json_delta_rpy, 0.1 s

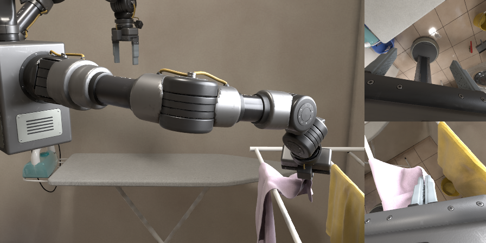R 536 -655 1138, 64 30 -71, 43 -90 0, 2. L 516 111 1390, 0 0 -100, 0 -100 0, 110. Camera -356 -1155 1522, 66 72 -24, 74 -68 -1

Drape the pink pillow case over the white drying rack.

{"right": {"position": {"x": -0.1, "y": 0.0, "z": -0.6}, "grip": 0.00}}
